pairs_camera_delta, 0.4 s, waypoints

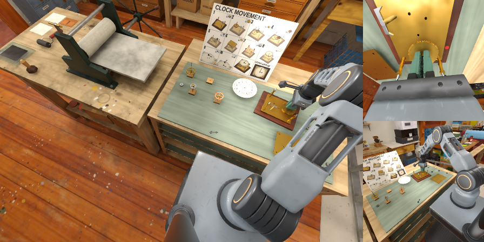R 536 -74 767, 0 43 90, 41 -82 39, 5. Base. Camera 729, 0 -44 -90

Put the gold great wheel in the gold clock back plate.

position x=+0 y=+1 z=+1 grip=+15 | base forward=+0 left=+0 turn_left=+0.0
